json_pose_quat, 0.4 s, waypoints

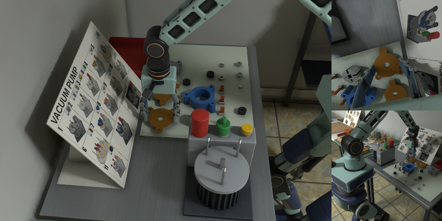R 571 -126 37, 0 0 -100, 98 -18 0, 78. Base. Camera 602 641 873, -4 -68 -73, -100 9 -2
{"arm": {"position": [0.571, -0.126, 0.037], "rotation": [0.001, 0.770, 0.638, 0.001], "gripper": 0.078}, "base": [0.000, 0.000, 0.000]}

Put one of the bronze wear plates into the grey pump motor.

{"arm": {"position": [0.571, -0.126, 0.053], "rotation": [0.001, 0.770, 0.638, 0.000], "gripper": 0.068}}
